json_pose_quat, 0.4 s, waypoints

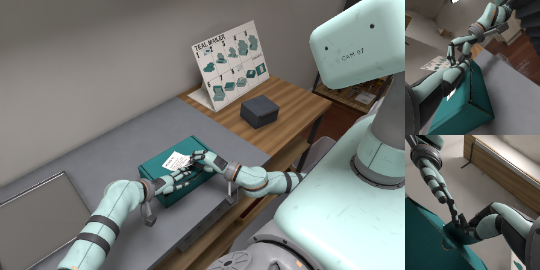R 426 -19 958, 81 25 -53, 50 16 85, 0, tips 13 35 104, 16 42 105, 5 43 105. L 407 85 909, 2 -27 -96, -11 96 -28, 25, tips 47 -87 62, 22 -120 81, 4 -129 86. Base. Camera 23 332 1575, 52 -51 -68, -70 -71 0
{"right": {"position": [0.426, -0.019, 0.958], "rotation": [0.291, 0.519, 0.703, 0.391], "gripper": 0.000, "thumb": [0.013, 0.035, 0.104], "index": [0.016, 0.042, 0.105], "middle": [0.005, 0.043, 0.105]}, "left": {"position": [0.407, 0.085, 0.909], "rotation": [0.003, -0.055, 0.989, -0.139], "gripper": 0.025, "thumb": [0.047, -0.087, 0.062], "index": [0.022, -0.120, 0.081], "middle": [0.004, -0.129, 0.086]}, "base": [0.000, 0.000, 0.000]}

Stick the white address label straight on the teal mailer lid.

{"right": {"thumb": [0.016, 0.059, 0.091], "index": [0.016, 0.027, 0.097], "middle": [0.004, 0.031, 0.100]}, "left": {"gripper": 0.024, "thumb": [0.046, -0.087, 0.062]}}
